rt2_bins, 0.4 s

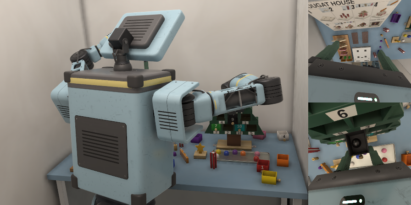R 552 -213 182, 41 14 -90, 32 -95 0, 49. L 480 296 415, 0 0 -100, 0 -100 0, 110. Base. Camera -937 -794 765, 78 55 -28, 55 -83 -8

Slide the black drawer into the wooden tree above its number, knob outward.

0 137 131 128 128 128 128 152 128 128 128 128 128 128 0 128 128 128
